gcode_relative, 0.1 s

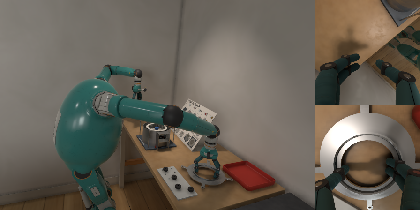R 515 -436 21, 1 0 -100, 73 -68 0, 79, tips 0 -49 145, 12 48 147, -12 48 147. L 338 297 218, -1 0 -100, -72 -69 0, 35, tips 0 27 146, 12 -25 146, -12 -25 147. Base. Camera -128 -1163 615, 40 88 -25, 92 -39 8

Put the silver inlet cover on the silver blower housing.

T1 G91 G1 X0.0 Y0.0 Z0.0 A0.0 B0.0 C0.0 S112.8
T1 M100 (thumb) 0.0 -11.2 -2.5
T1 M100 (index) 0.0 8.9 -1.6
T1 M100 (middle) 0.0 8.4 -2.6
T2 G91 G1 X0.0 Y0.0 Z0.0 A0.0 B0.0 C0.0 S35.2
